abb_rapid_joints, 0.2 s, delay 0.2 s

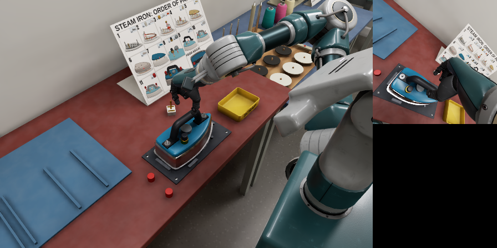R joints 140 60 -115 133 -96 81 -101, 433 -167 179, 0 0 -100, 99 -15 0, 28, tips 15 17 125, 15 78 126, 6 43 77, -10 40 66, -22 39 60. Torso joints 554. Base. Camera 113 308 707, 38 -57 -72, -83 -56 0
MoveAbsJ [140.2,60.2,-115.2,133.0,-96.0,80.6,-100.7], vmax, fine, tool0;
g_MoveTo 28.4;
Set_thumb [14.8,17.1,125.0];
Set_index [15.4,77.6,125.9];
Set_middle [6.4,43.4,77.4];
Set_ring [-9.6,40.4,65.8];
Set_little [-21.6,39.2,59.8];
Set_torso [554.2];
Set_base [0.0,0.0,0.0];

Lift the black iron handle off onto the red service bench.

g_MoveTo 96.0;
Set_thumb [14.8,-12.5,122.8];
Set_index [23.4,106.0,124.5];
Set_middle [6.6,100.9,126.6];
Set_little [-20.7,38.7,59.1];
Set_base [0.1,0.0,0.0];
